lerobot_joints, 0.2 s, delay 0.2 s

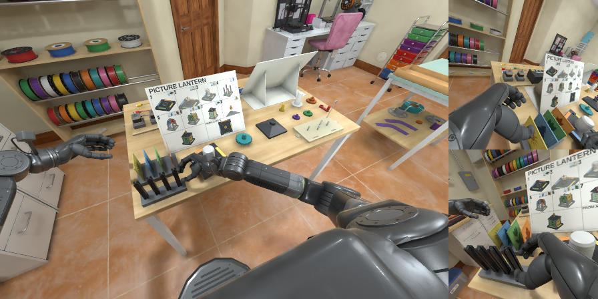R joints 24 37 -47 111 35 -35 72, 443 -17 940, 2 80 -60, 100 0 3, 29, tips 15 25 124, 24 69 125, 6 69 125, -10 40 65, -21 39 58. L joints 41 38 -27 77 91 -56 18, 582 195 1030, -7 -82 -57, -100 9 0, 50, tips 15 -14 124, 21 -79 126, 4 -79 125, -12 -80 122, -28 -82 109. Torso joints 376. Base. Head -23 48. Camera 65 -30 1466, 61 -26 -75, -38 -92 0
{"right_j1.pos": 23.8, "right_j2.pos": 36.6, "right_j3.pos": -47.4, "right_j4.pos": 110.8, "right_j5.pos": 35.4, "right_j6.pos": -35.5, "right_j7.pos": 71.8, "right_grip.pos": 30, "right_thumb_x.pos": 15.0, "right_thumb_y.pos": 25.2, "right_thumb_z.pos": 123.8, "right_index_x.pos": 23.6, "right_index_y.pos": 68.7, "right_index_z.pos": 124.8, "right_middle_x.pos": 6.1, "right_middle_y.pos": 69.4, "right_middle_z.pos": 124.6, "right_ring_x.pos": -9.8, "right_ring_y.pos": 40.2, "right_ring_z.pos": 64.8, "right_little_x.pos": -21.0, "right_little_y.pos": 39.1, "right_little_z.pos": 58.2, "left_j1.pos": 41.4, "left_j2.pos": 38.3, "left_j3.pos": -26.7, "left_j4.pos": 76.7, "left_j5.pos": 91.0, "left_j6.pos": -56.5, "left_j7.pos": 18.2, "left_grip.pos": 52, "left_thumb_x.pos": 15.0, "left_thumb_y.pos": -14.5, "left_thumb_z.pos": 124.3, "left_index_x.pos": 21.0, "left_index_y.pos": -79.3, "left_index_z.pos": 125.6, "left_middle_x.pos": 4.1, "left_middle_y.pos": -79.5, "left_middle_z.pos": 125.4, "left_ring_x.pos": -12.4, "left_ring_y.pos": -80.2, "left_ring_z.pos": 121.6, "left_little_x.pos": -27.6, "left_little_y.pos": -82.3, "left_little_z.pos": 108.9, "t1.pos": 376.1, "forward.pos": 0.0, "left.pos": 0.0, "turn_left.pos": 0.0, "pan.pos": -22.5, "tilt.pos": 48.1}

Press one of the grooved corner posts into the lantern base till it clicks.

{"right_j1.pos": 23.3, "right_j2.pos": 33.4, "right_j3.pos": -48.6, "right_j4.pos": 108.7, "right_j5.pos": 31.8, "right_j6.pos": -35.2, "right_j7.pos": 72.8, "right_grip.pos": 26, "right_thumb_x.pos": 14.7, "right_thumb_y.pos": 27.2, "right_thumb_z.pos": 124.1, "right_index_x.pos": 23.8, "right_index_y.pos": 65.9, "right_index_z.pos": 125.3, "right_middle_x.pos": 6.2, "right_middle_y.pos": 67.3, "right_middle_z.pos": 124.9, "right_ring_x.pos": -9.8, "right_ring_y.pos": 40.5, "right_ring_z.pos": 66.7, "right_little_x.pos": -20.5, "right_little_y.pos": 39.1, "right_little_z.pos": 59.2, "left_j1.pos": 41.4, "left_j2.pos": 38.3, "left_j3.pos": -26.7, "left_j4.pos": 76.7, "left_j5.pos": 91.0, "left_j6.pos": -56.5, "left_j7.pos": 18.2, "left_grip.pos": 52, "left_thumb_x.pos": 15.2, "left_thumb_y.pos": -14.4, "left_thumb_z.pos": 124.3, "left_index_x.pos": 21.0, "left_index_y.pos": -78.9, "left_index_z.pos": 125.6, "left_middle_x.pos": 4.1, "left_middle_y.pos": -79.9, "left_middle_z.pos": 125.4, "left_ring_x.pos": -12.4, "left_ring_y.pos": -80.1, "left_ring_z.pos": 121.6, "left_little_x.pos": -27.6, "left_little_y.pos": -82.9, "left_little_z.pos": 109.0, "t1.pos": 376.1, "forward.pos": 0.1, "left.pos": 0.0, "turn_left.pos": 0.0, "pan.pos": -22.5, "tilt.pos": 48.1}
